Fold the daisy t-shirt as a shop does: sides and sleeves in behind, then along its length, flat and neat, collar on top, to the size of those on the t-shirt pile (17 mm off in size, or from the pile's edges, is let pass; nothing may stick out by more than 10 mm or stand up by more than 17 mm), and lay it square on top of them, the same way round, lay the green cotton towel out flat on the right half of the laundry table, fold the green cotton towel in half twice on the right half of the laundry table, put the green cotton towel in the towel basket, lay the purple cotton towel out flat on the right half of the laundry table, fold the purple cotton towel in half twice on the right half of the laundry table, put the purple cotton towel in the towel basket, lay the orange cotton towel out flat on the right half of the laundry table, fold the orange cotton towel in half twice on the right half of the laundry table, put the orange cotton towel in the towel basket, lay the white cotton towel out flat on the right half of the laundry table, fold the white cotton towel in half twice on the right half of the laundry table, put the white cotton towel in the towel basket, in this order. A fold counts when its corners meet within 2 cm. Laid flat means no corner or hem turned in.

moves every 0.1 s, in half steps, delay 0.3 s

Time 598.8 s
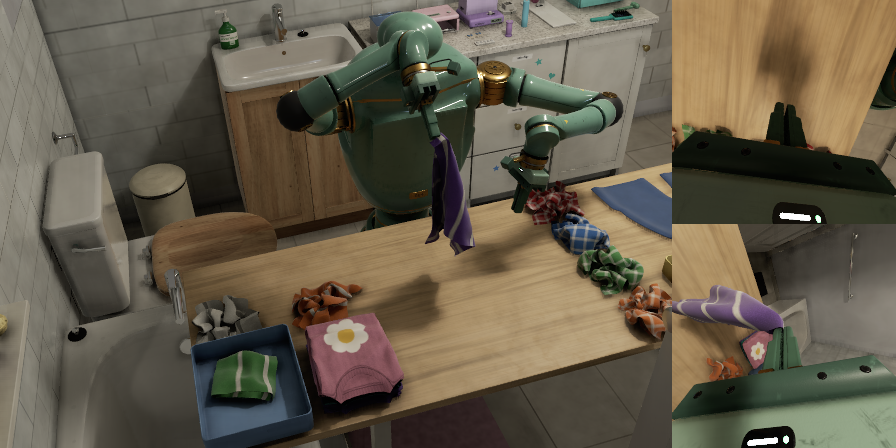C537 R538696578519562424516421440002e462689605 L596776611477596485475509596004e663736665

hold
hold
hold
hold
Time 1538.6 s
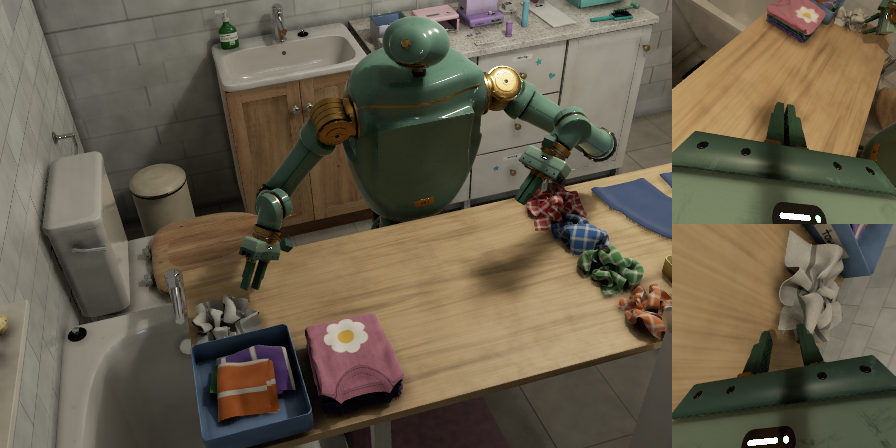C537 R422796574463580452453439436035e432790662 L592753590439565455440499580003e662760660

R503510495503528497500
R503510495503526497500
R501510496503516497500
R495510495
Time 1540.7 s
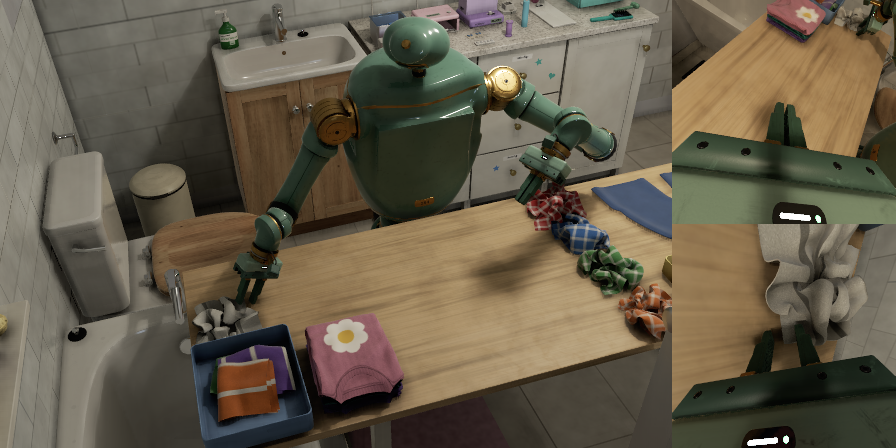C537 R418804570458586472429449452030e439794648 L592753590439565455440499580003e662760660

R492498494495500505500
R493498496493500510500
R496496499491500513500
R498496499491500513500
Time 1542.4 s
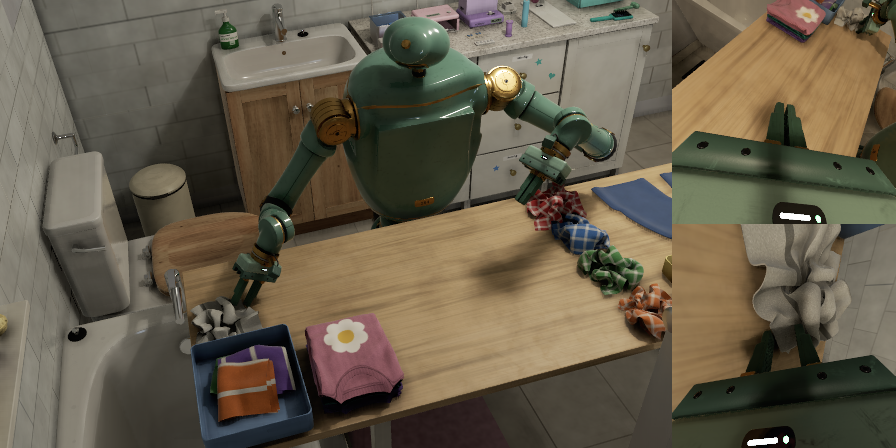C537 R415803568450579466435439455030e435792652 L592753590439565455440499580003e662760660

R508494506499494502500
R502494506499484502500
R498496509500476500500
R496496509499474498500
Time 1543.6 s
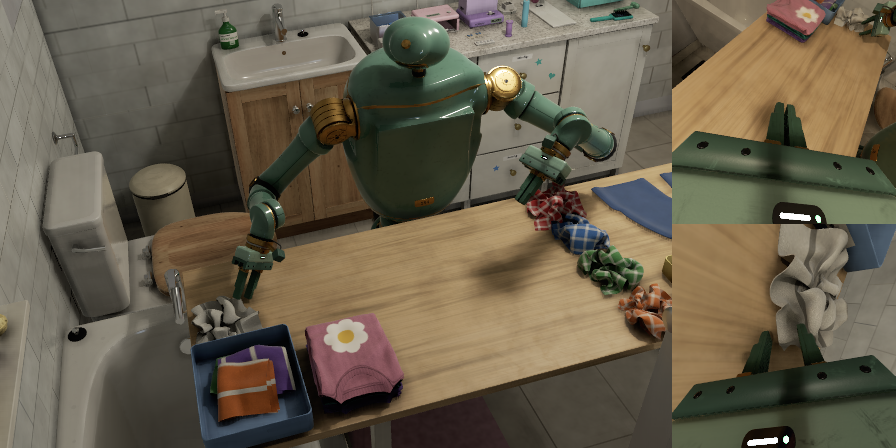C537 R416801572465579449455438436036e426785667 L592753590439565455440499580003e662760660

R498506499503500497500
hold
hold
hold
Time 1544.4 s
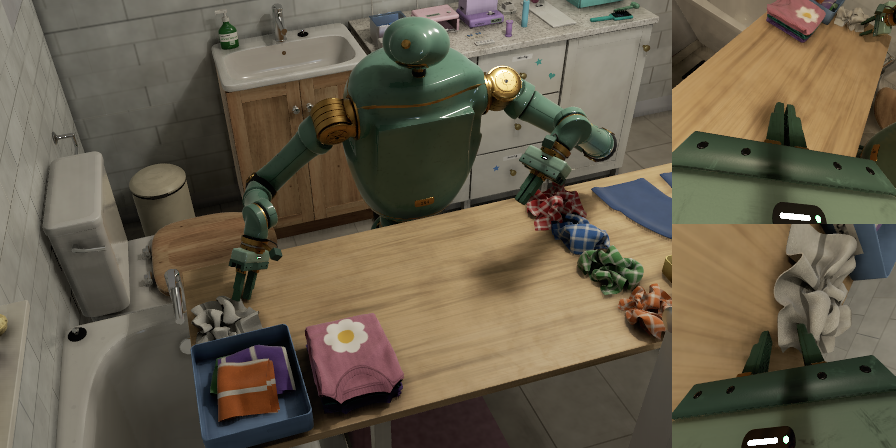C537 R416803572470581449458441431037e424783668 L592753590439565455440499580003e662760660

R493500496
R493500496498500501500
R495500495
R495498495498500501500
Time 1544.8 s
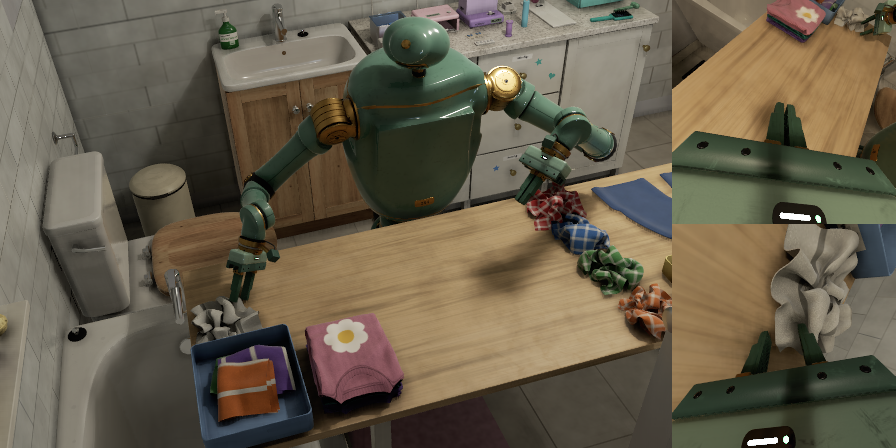C537 R414803571470582451458443429038e423782666 L592753590439565455440499580003e662760660

R495498495495500504500
R495498497491500505500
R498498499487500506500
R498496501486500508500
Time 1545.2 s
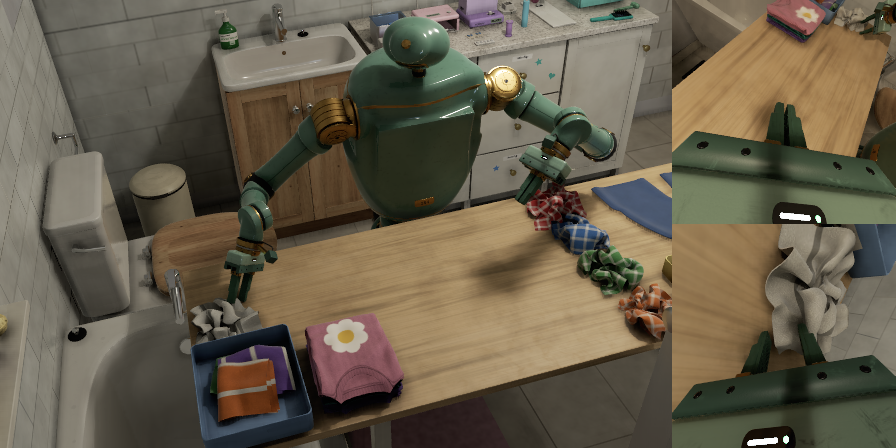C537 R413803570470581450459442430038e423782666 L592753590439565455440499580003e662760660

R498494501484500511497
R498494499484500511490
R499494498484500509503
R498494499484500509500
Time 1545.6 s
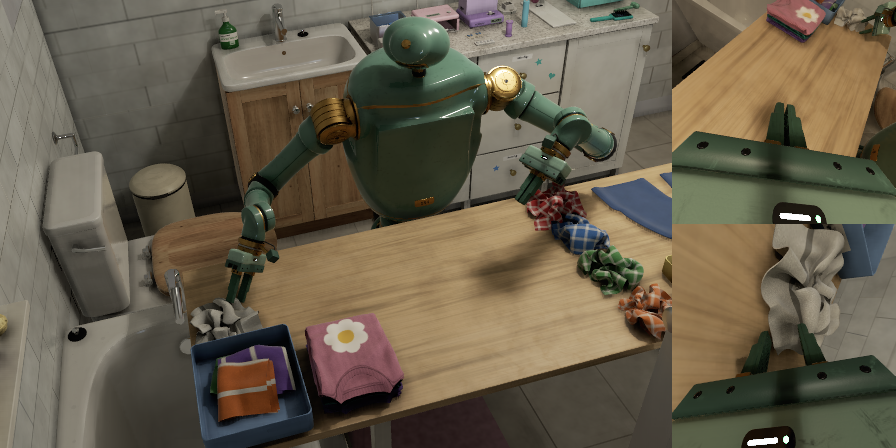C537 R412802570466574443462433436038e426784669 L592753590439565455440499580003e662760660

R497494497482500509500
R497494497484500509500
hold
R498498501497500503500
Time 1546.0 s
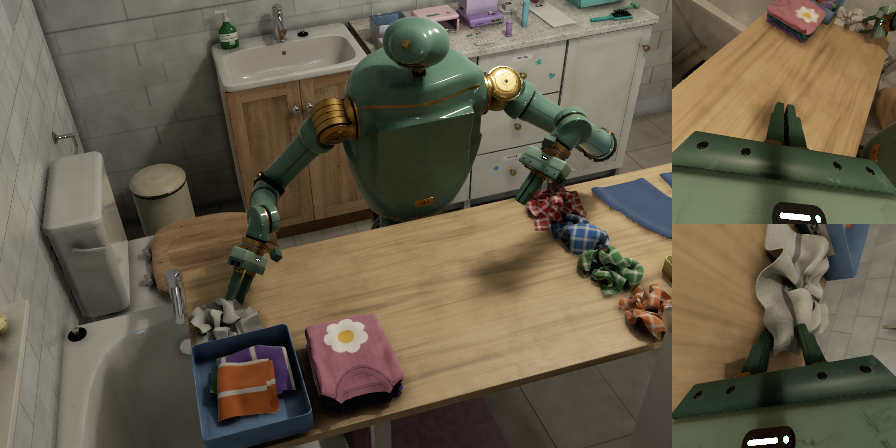C537 R411801569460563433468422446038e430787675 L592753590439565455440499580003e662760660

hold
hold
hold
R505498505499500498496
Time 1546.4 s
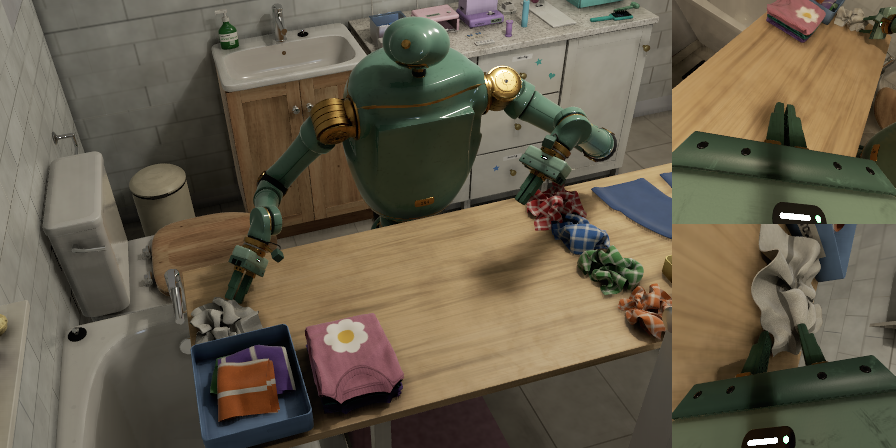C537 R411801569459559431470419449038e432788677 L592753590439565455440499580003e662760660

R508498508501500498500
R508494512503500497500
R505490517505500496500
R498488515512494492500
R493490512522486490500
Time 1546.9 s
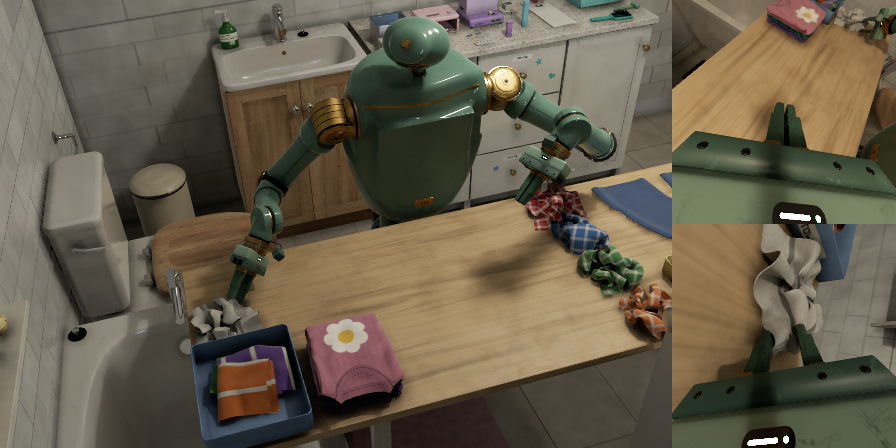C537 R412800570459560431470420449034e432788677 L592753590439565455440499580003e662760660

R488490510526480489500
R486486508528478488500e448450479
R486486508530478488500
R487488506530480488500
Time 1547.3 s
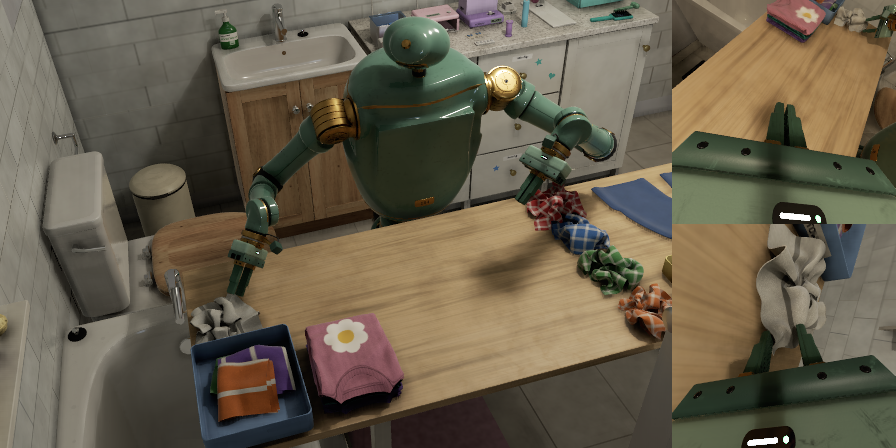C537 R412798573465568435468426440034e427783677 L592753590439565455440499580003e662760660

R488492503528480490500
R490496503529478492500
R492498500529476494500
R494500500530476496500
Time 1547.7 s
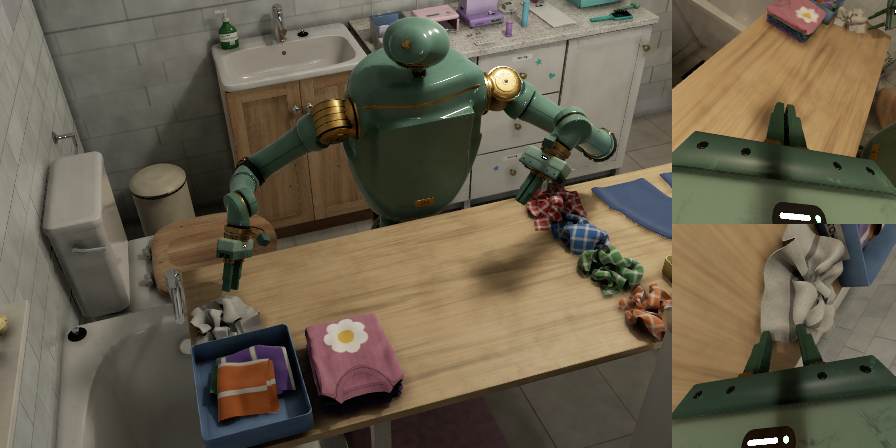C537 R409796574482583447473444422034e416772673 L592753590439565455440499580003e662761660

R492504500529478498500
R492504502529478498500
R492504502531476498500
R492506500529478498500
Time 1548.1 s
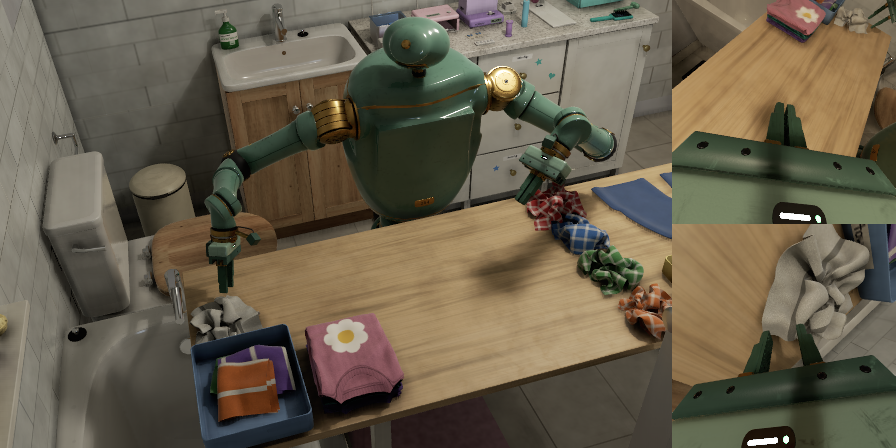C537 R407796574494593464486463408034e409761665 L592753590439565455440499580003e662761660

R494506500522482498500
R496504499514488498500
R498502501506494500500
R498500501
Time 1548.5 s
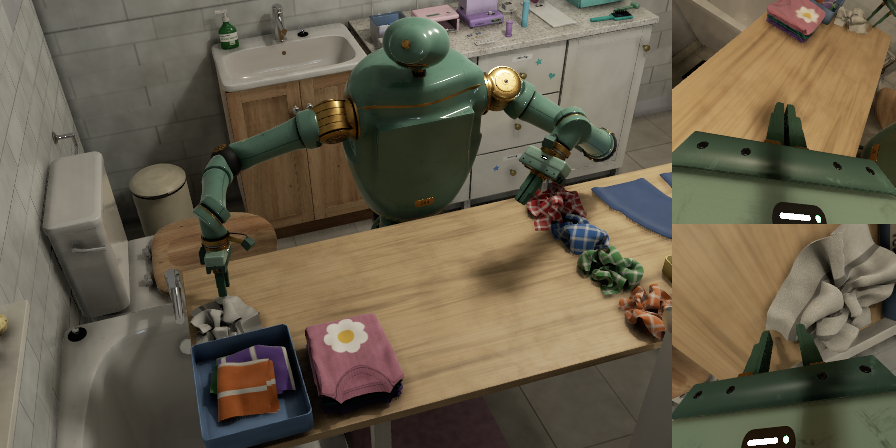C537 R406797574500599484502484401034e405751655 L592753590439565455440499580003e662760660

R499498502500500500500
hold
R500500500
hold
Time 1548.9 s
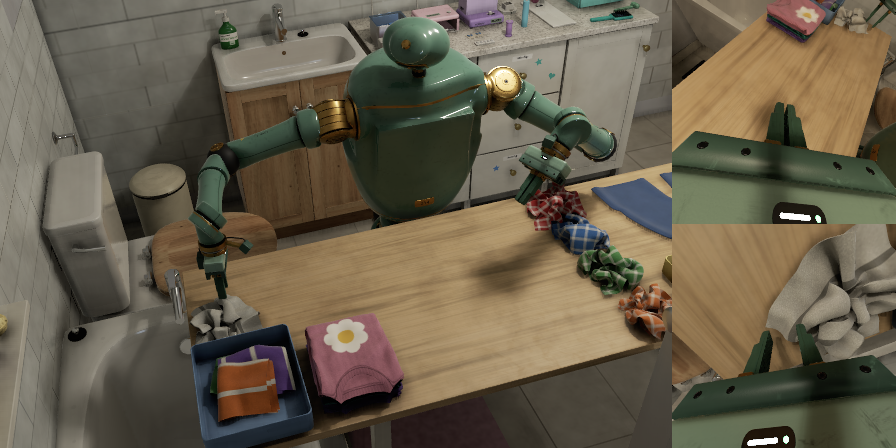C537 R405798574501600491507491401034e404748652 L592753590439565455440499580003e662760660

R501498502500498500494
R501498512500490500500
R502498522500480500500
R503498526500474500500
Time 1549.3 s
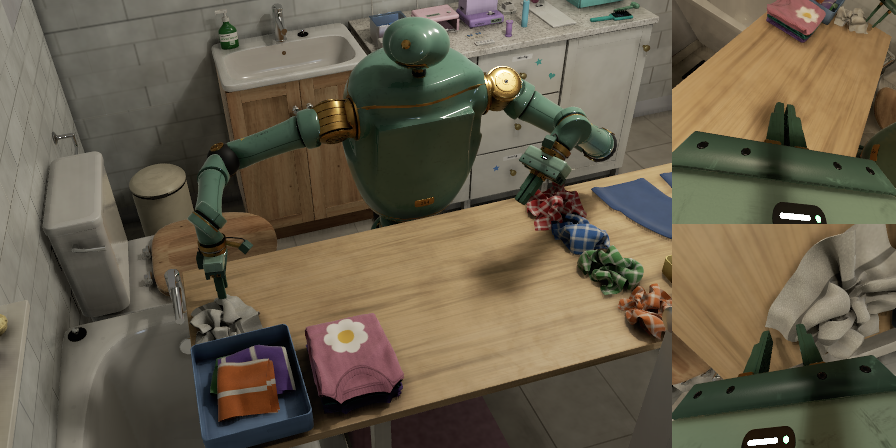C537 R405798574501600491507491401034e405748651 L592753590439565455440499580003e662760660

R505500524502472501500
R502508514502480501500
R500516506502488501500
R501522502
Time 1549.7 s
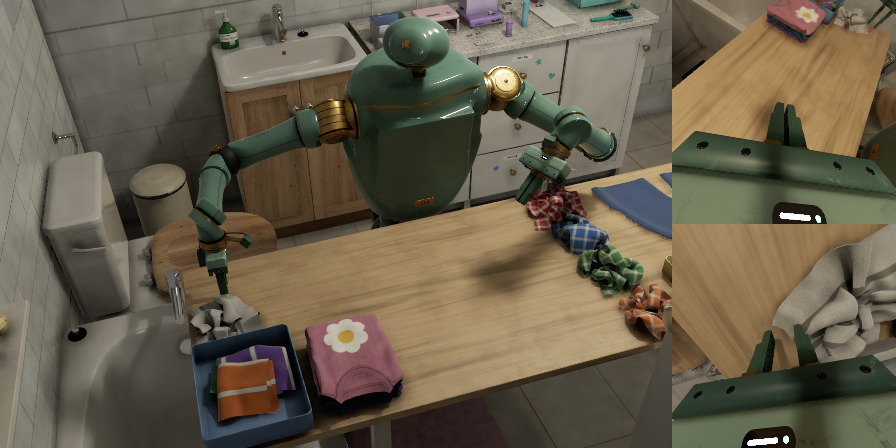C537 R405798578502600491520491402028e405750655 L592753590439565455440499580003e662760660

R500524500
R498520499
R499516498502500499500
R500512500
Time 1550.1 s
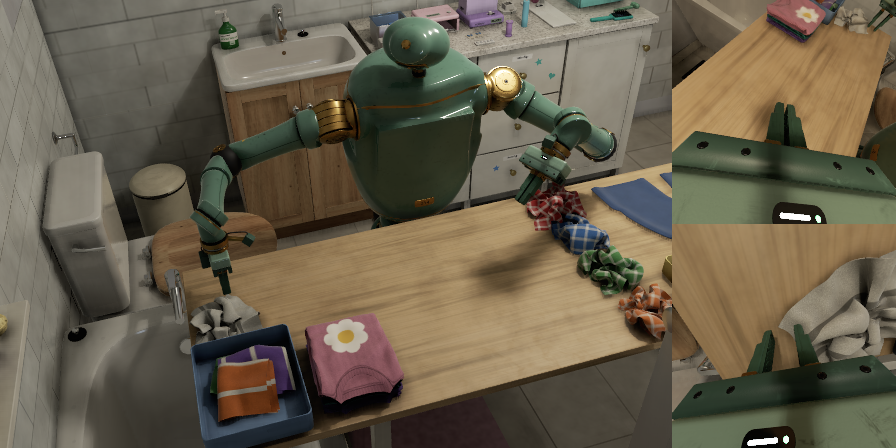C537 R406801579502600493530493405028e405752656 L592753590439565455440499580003e662760660

R500510500
R501510502
R500510500501500502500
hold
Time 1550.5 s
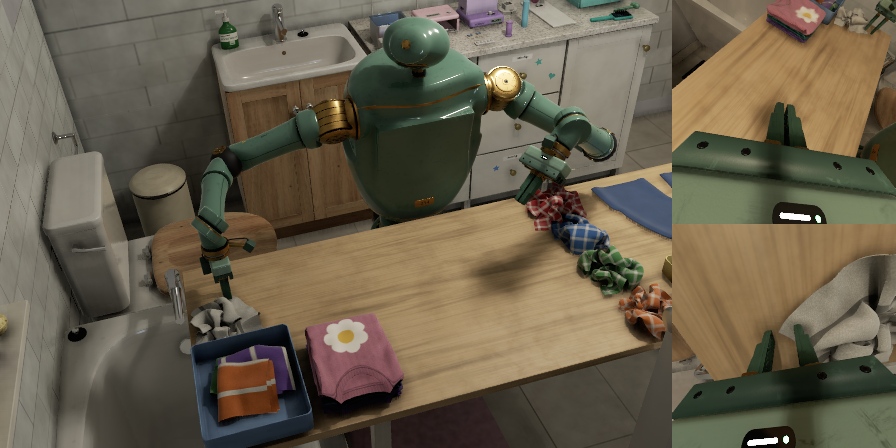C537 R406805579502600494530494405028e406752655 L592753590439565455440499580003e662760660

hold
hold
R502500499502502499500
hold
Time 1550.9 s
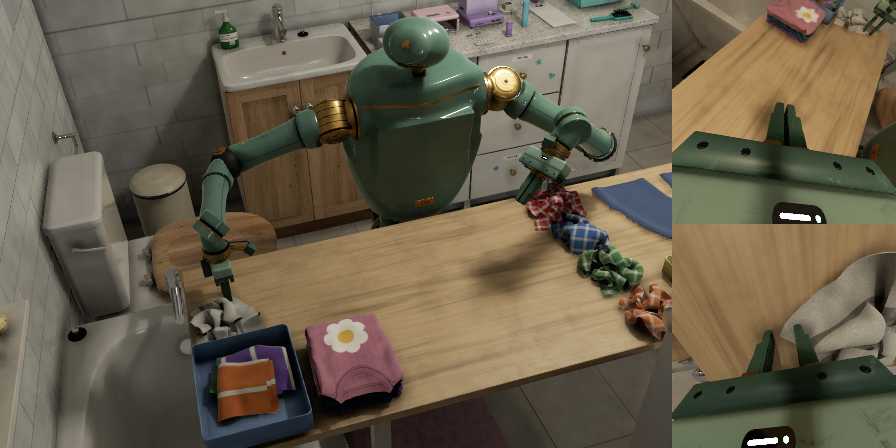C537 R406807579501600495530494405028e406753655 L592753590439565455440499580003e662760660

R502498499502500499500
hold
hold
hold
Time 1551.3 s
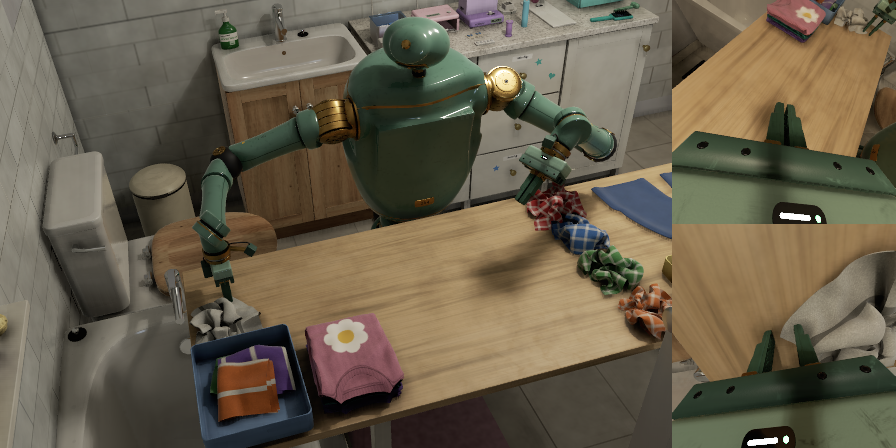C537 R406807579502600496530495405028e405752654 L592753590439565455440499580003e662760660

R500500500500500500497
hold
hold
R502498499500500500497
hold
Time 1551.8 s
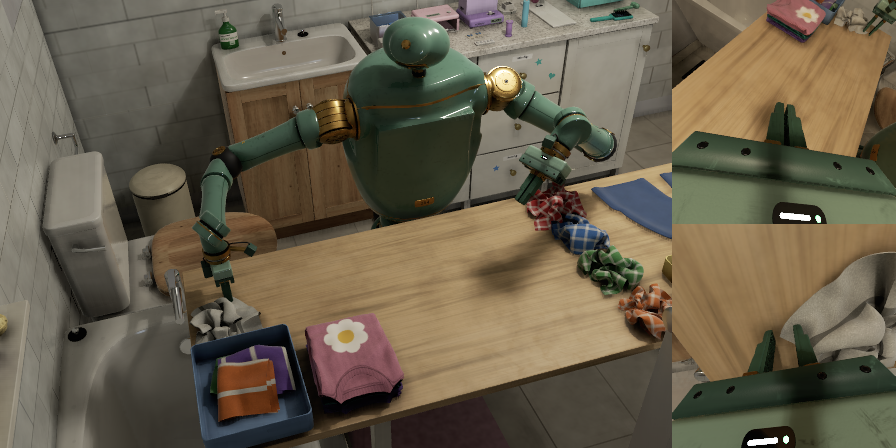C537 R406807579502600496530496405025e405752654 L592753590439565455440499580003e662760660

R500500500500500500497
hold
R500498500500500500497
hold
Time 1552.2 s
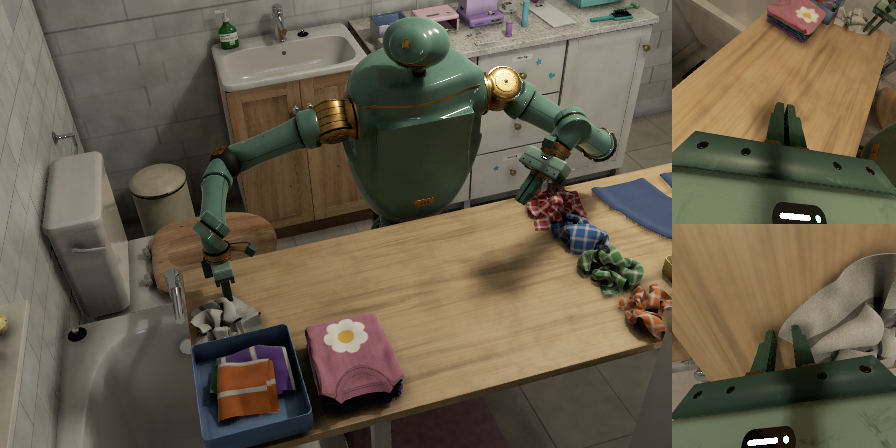C537 R406807579502600496530496405019e405751653 L592753590439565455440499580003e662760660

R501500502500500500497
hold
R500500500500500500497
R500498500
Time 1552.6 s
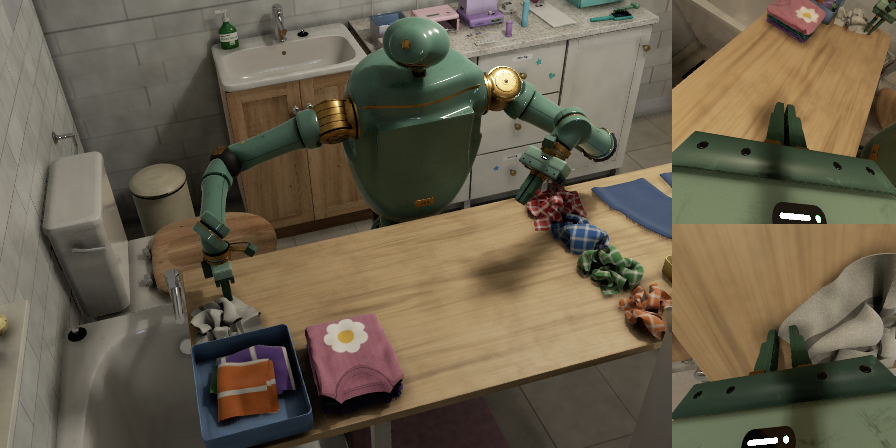C537 R406807578502600496530496405013e405751653 L592753590439565455440499580003e662760660

R500498500500500500497
hold
R501500502498500501497
hold
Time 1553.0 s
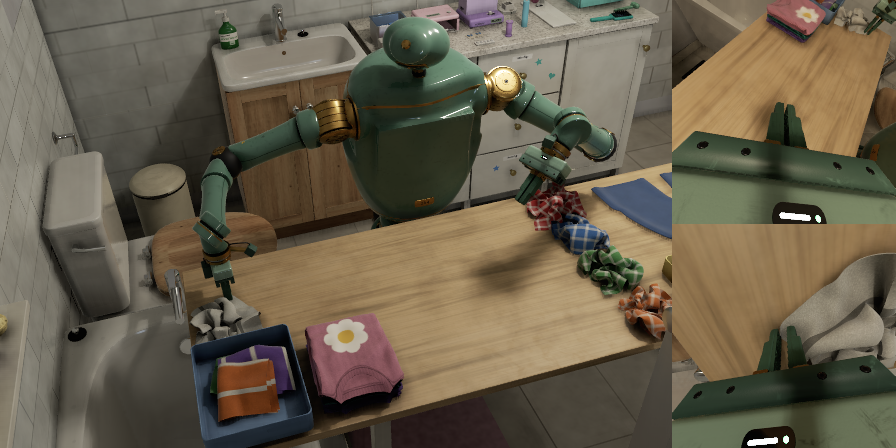C537 R406807578502600496530496405004e405751653 L592753590439565455440499580003e662760660

R500498500500500500500
hold
R500500500
R500500500500500500509
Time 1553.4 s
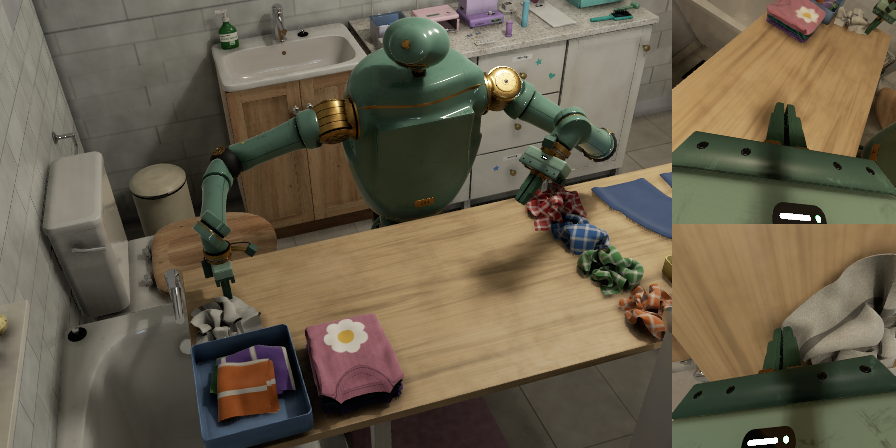C537 R406807579501600496530495405001e405752654 L592753590439565455440499580003e662760660

hold
hold
R499500498
hold
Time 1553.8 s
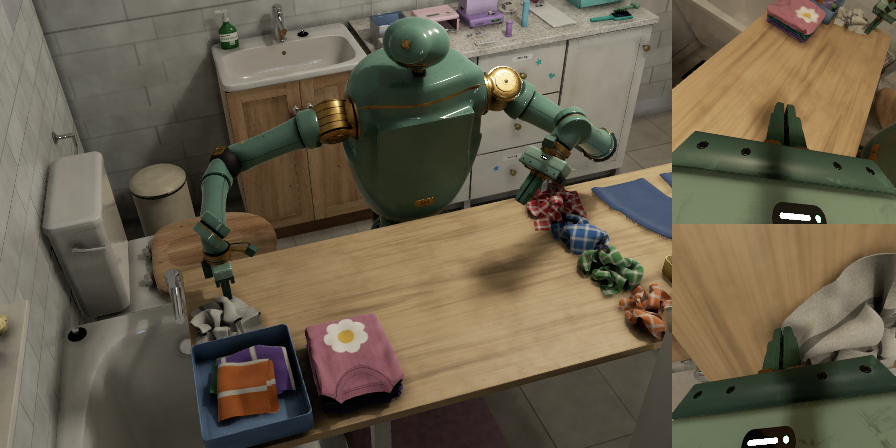C537 R406807578502600496530496405002e405751653 L592753590439565455440499580003e662760660

hold
R500500500
R499500498
hold
R501500498
hold
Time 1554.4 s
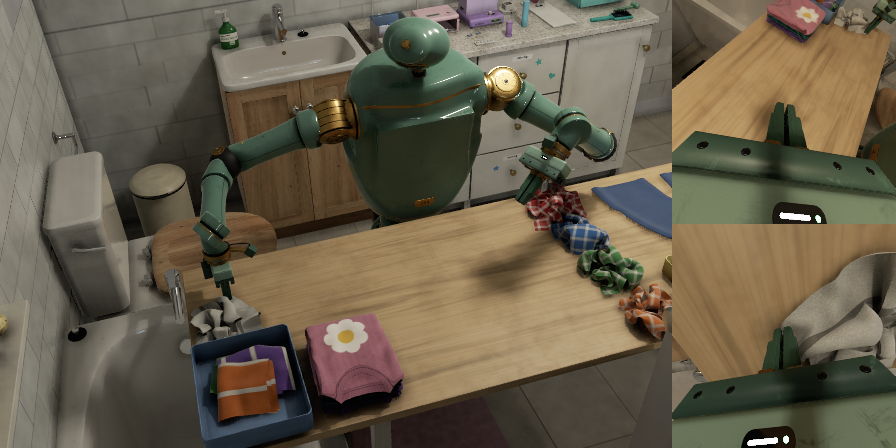C537 R406807578502600496530496405002e405751653 L592753590439565455440499580003e662760660

hold
R500500500
hold
hold
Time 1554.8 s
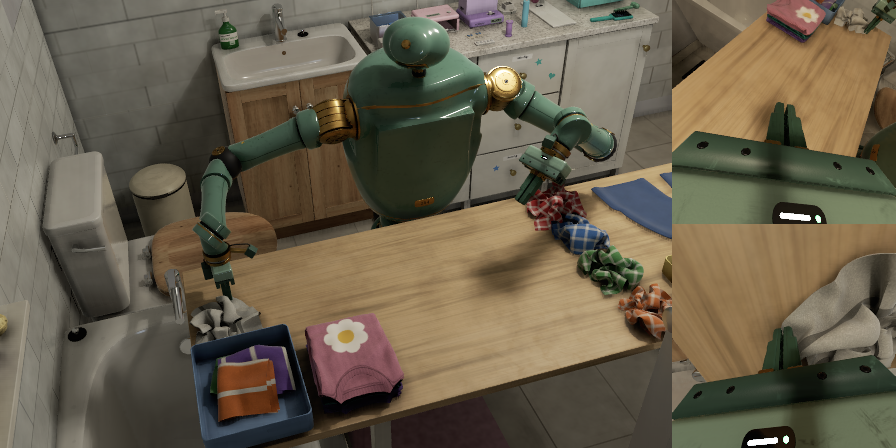C537 R406807577502600496530496405002e405751652 L592753590439565455440499580003e662760660

hold
hold
hold
hold
hold
R501500502500500500504
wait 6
R500494500498502499500
R500488500494504500500
R502484499491506498500
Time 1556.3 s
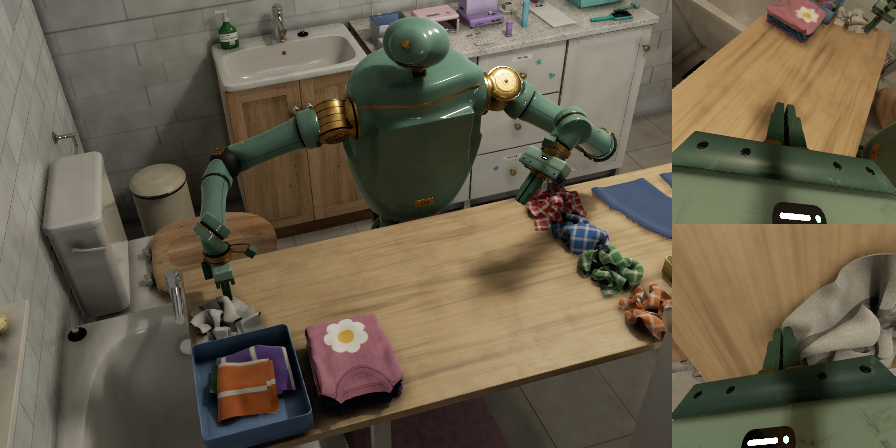C537 R406807577502600496530496405001e405751652 L592753590439565455440499580003e662760660

R503480497491506498500
R505476495489510497500
R508472492482516497500
R512470490482518495500
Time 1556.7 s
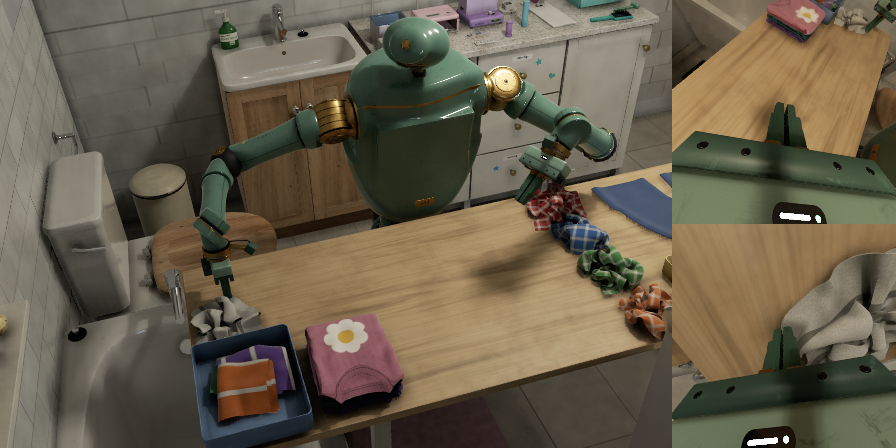C537 R407804577502600491527491404001e406752654 L592753590439565455440499580003e662760660

R514470490484516496500
R512474492489512497500
R509482495491508498500
R504490499496504499500
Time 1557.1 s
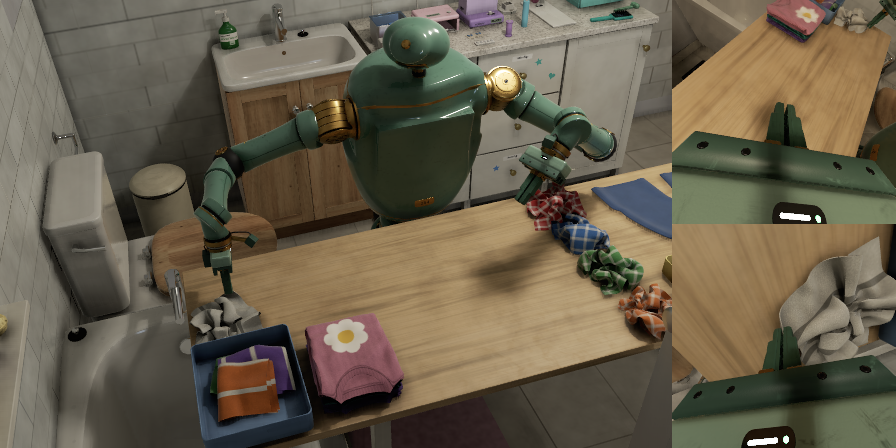C537 R408798575503598480515479403001e406755658 L592753590439565455440499580003e662760660

hold
R500500500
hold
hold
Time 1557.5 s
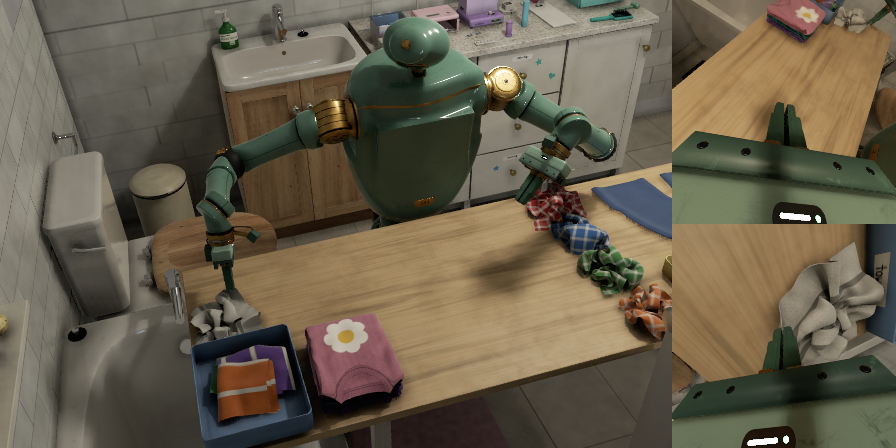C537 R410795574503597475510474404001e407756660 L592753590439565455440499580003e662760660

hold
Re506516500
Re516538491
Re525554485
Re532560481
Re535560478
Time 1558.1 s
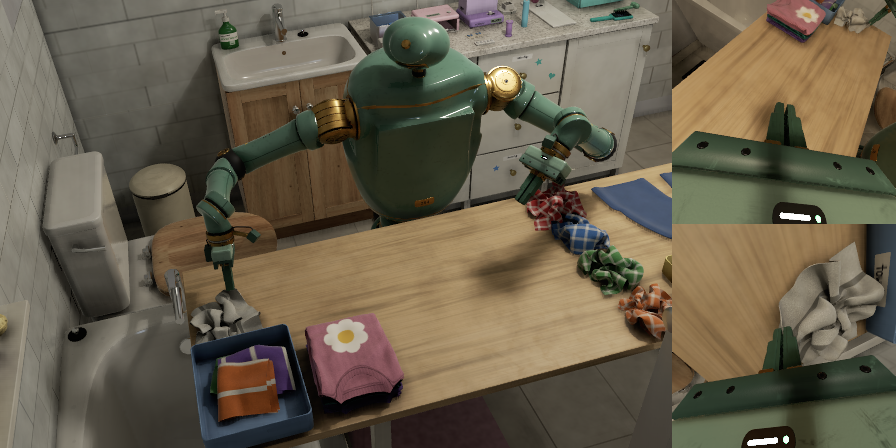C537 R410795574503597475511474404001e407757659 L592753590439565455440499580003e662760660

Re536554473
Re538552471
Re541548468
Re532534474
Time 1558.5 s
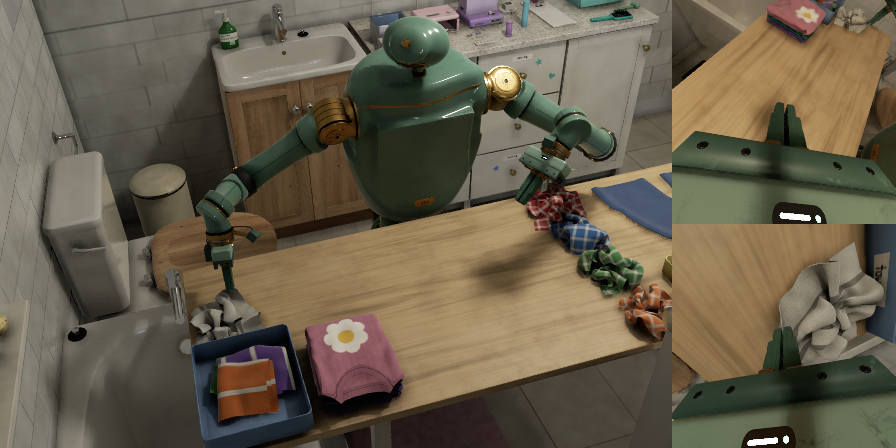C537 R410795574503597475511474404001e413769655 L592753590439565455440499580003e662760660

hold
hold
R507490496498502501500e489488505
R516482491498506501500e479476508
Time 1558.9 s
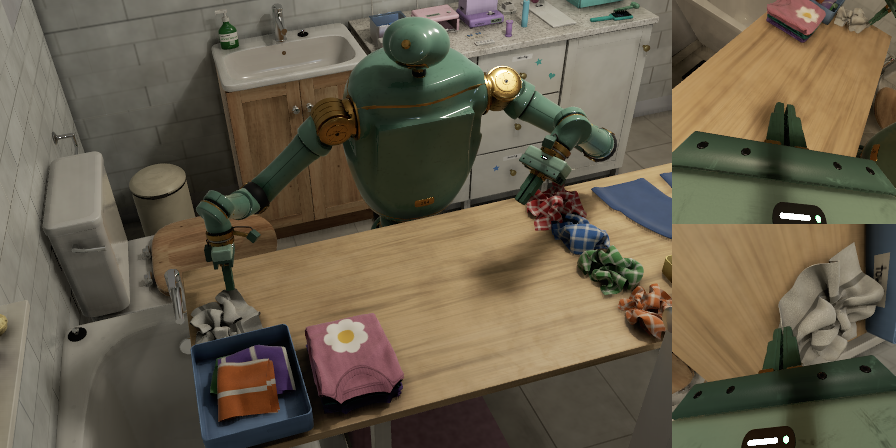C537 R410795574503597474511474404001e421779649 L592753590439565455440499580003e662760660

R530474488498508499500e478472502
R539472485496508499500
R545470483496506499500
R546470485498506499500
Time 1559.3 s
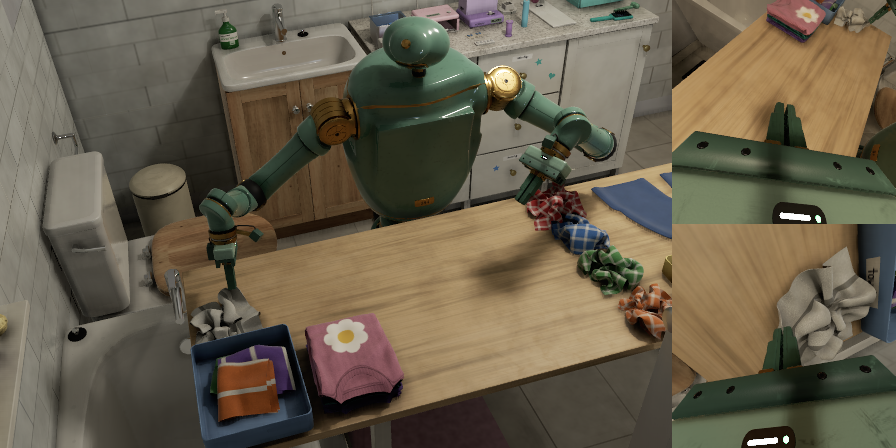C537 R412793573502597474508474404001e419777650 L592753590439565455440499580003e662760660

R544472486498508499500
R546474487496506499500
R551472488496504499500
R557468490498500499500e487472477
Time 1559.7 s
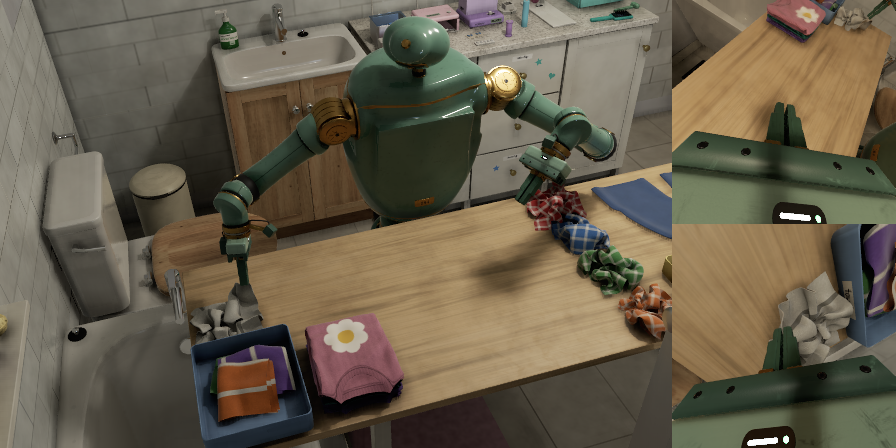C537 R422787569500596472503472404001e415771648 L592753590439565455440499580003e662760660

R564468490498496499500e488468472
R568468491498490499500
R568466491498488499500
R567468494497490497500
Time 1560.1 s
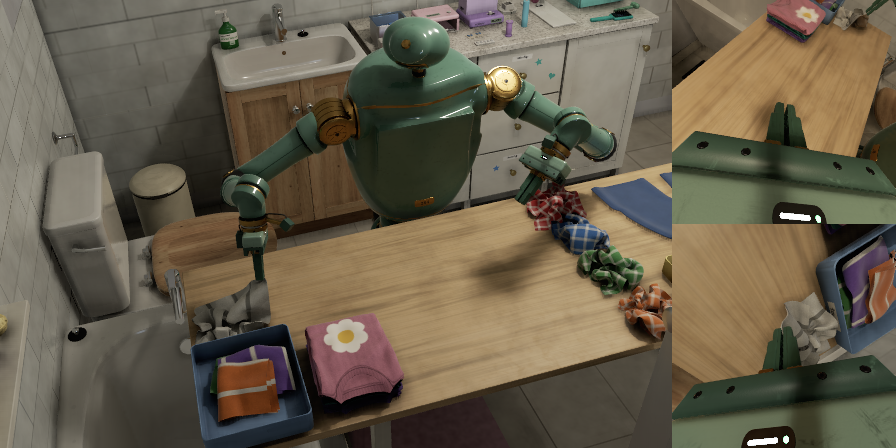C537 R433781567500595469501469405001e412765644 L592753590439565455440499580003e662760660

R567470494497490497500e493450469
R570470497498490499500e497448466
R570470499498490499500
R570470499498490499500e505456459
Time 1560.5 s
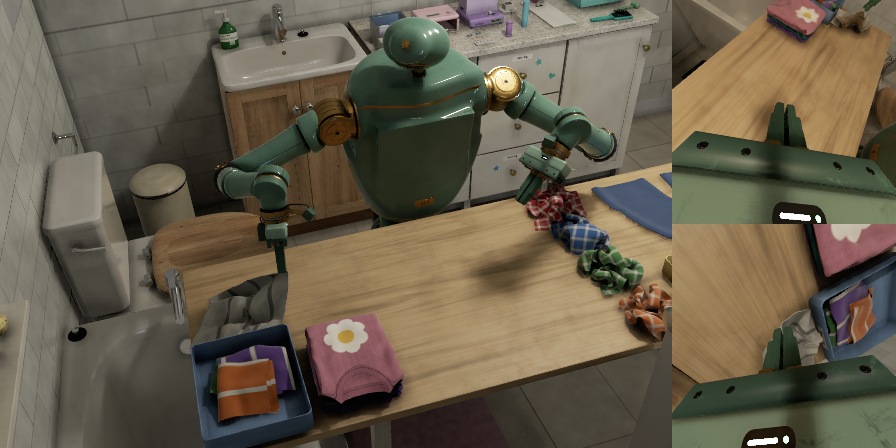C537 R448774565502595468507468406001e409754637 L592753590439565455440499580003e662761660

R572470497497492497500e522490446
R578470495497492497500
R582470496498492499500
R581470498498494499500
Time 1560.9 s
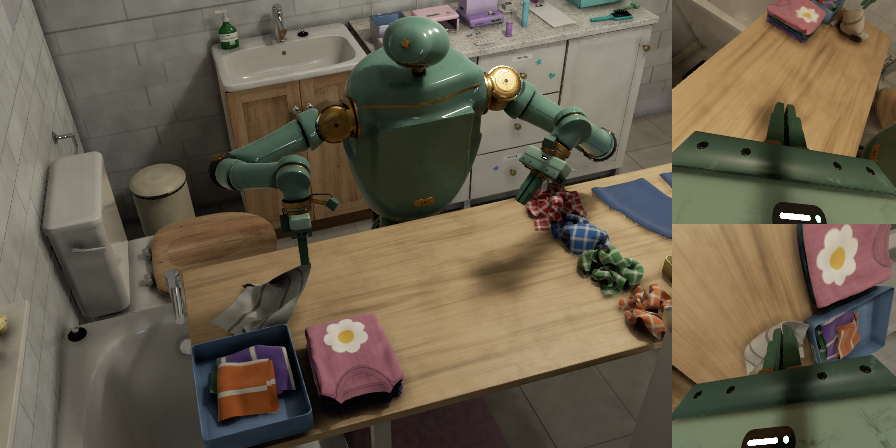C537 R462768564504594467513467407001e409743629 L592753590439565455440499580003e662760660

R580472503498496499500
R580474505498496499500
R580474503498494499500
R580474503498494499500
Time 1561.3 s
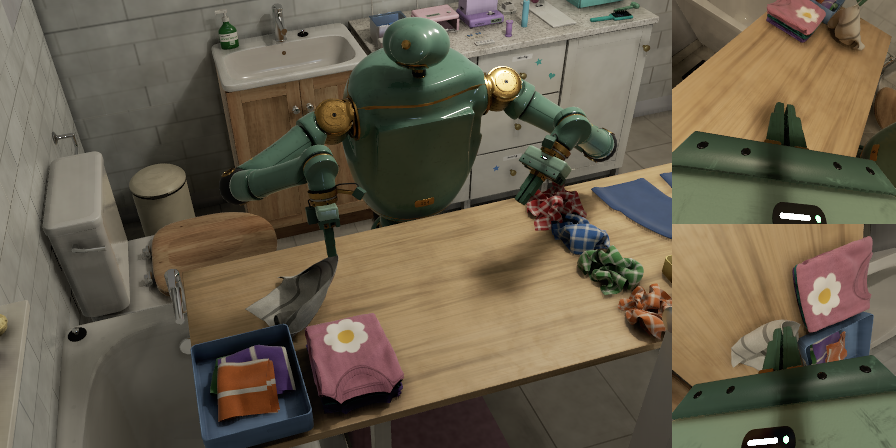C537 R479762563507594466517465408001e418745615 L592753590439565455440499580003e662760660

R578474503498496499500
R578472503498496499500
R577468499496494499500
R574464496493494498500
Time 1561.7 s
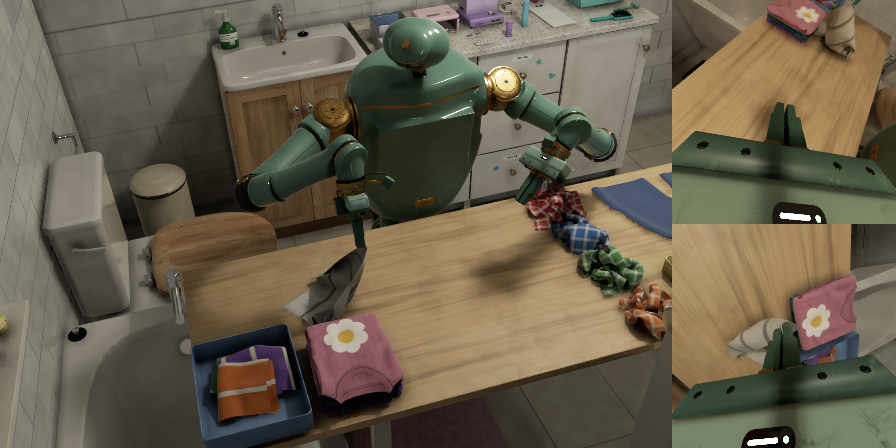C537 R496757564508593465520464409001e429742602 L592753590439565455440499580003e662761660

R568460491491496496500
R563458489490496494500e547458476
R562456485488496495500e546460479
R560452483486496496500e550472480
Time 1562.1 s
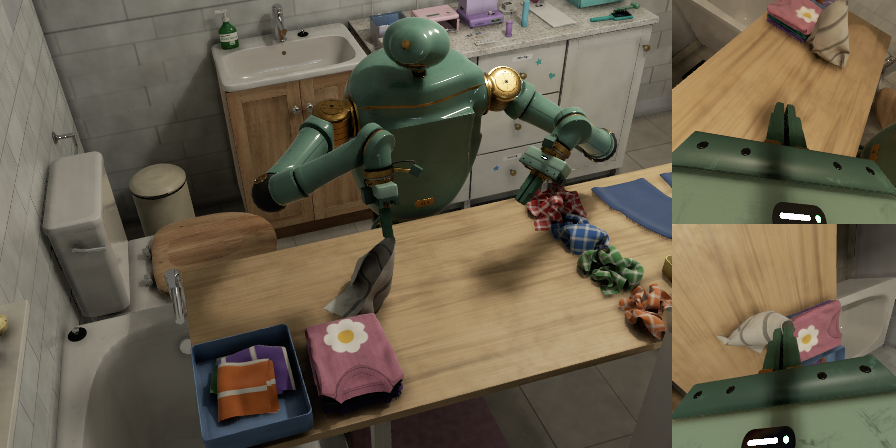C537 R512750563509592462523461411001e442735592 L592753590439565455440499580003e662761660

R557450482486496496500
R553446483486496496500
R546438485484496494500
R534434488484498494500
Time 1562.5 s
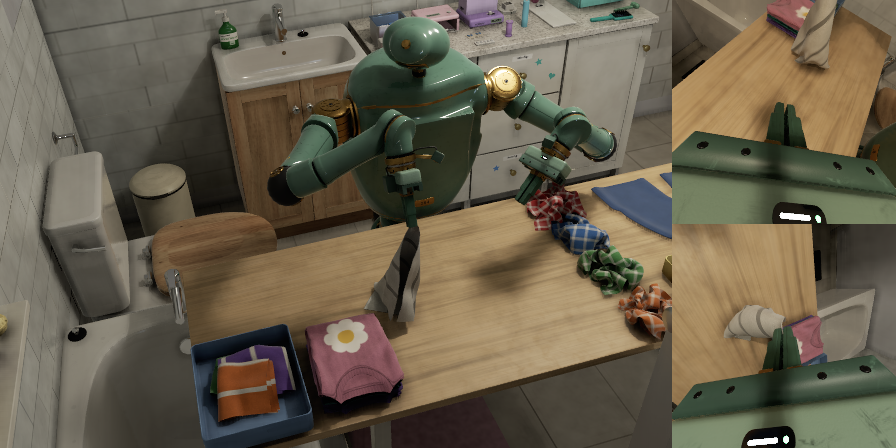C537 R526741559513588455524453415001e453728586 L592753590439565455440499580003e662761660

R525432491484498494500
R517432495484500494500
R513432496484500496500
R512430497486500496500
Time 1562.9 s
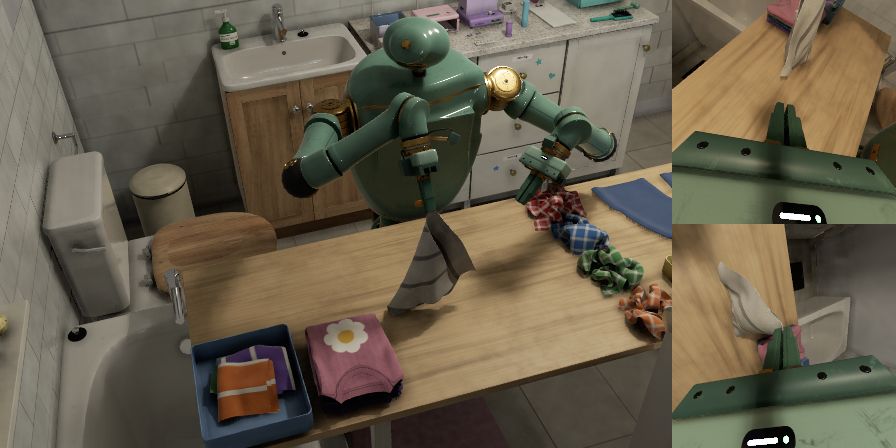C537 R534728556517582446524443421001e462721584 L592753590439565455440499580003e662760660

R508430498486500496500
R506432498486500496500
R504448499489500497500
R502464499493500498500
